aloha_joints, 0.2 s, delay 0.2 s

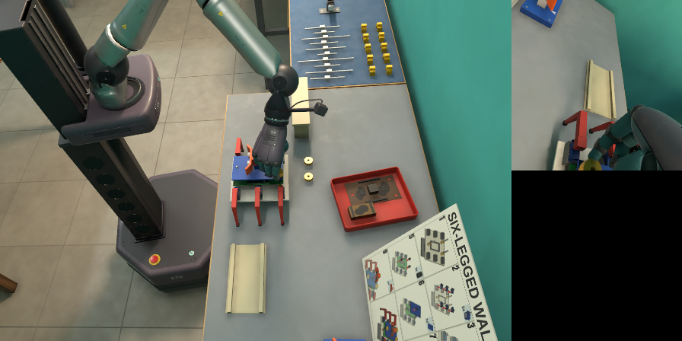R joints -2 49 -40 90 -10 50 99, 466 -319 115, 0 0 -100, -49 -87 0, 7, tips 7 31 124, 17 62 126, 7 44 73, -10 40 64, -22 40 58. Torso joints 681. Base. Camera 426 -918 972, -2 58 -81, 98 -13 -12
[-0.031, 0.856, -0.701, 1.574, -0.177, 0.873, 1.723, 0.07, 0.007, 0.031, 0.124, 0.017, 0.062, 0.126, 0.007, 0.044, 0.073, -0.010, 0.040, 0.064, -0.022, 0.040, 0.058, 0.681, 0.000, 0.000, 0.000]

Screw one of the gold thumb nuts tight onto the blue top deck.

[-0.032, 0.856, -0.700, 1.573, -0.174, 0.879, 1.724, 0.16, 0.014, 0.025, 0.124, 0.017, 0.068, 0.126, 0.007, 0.044, 0.073, -0.010, 0.040, 0.064, -0.022, 0.040, 0.058, 0.681, 0.000, 0.000, 0.000]
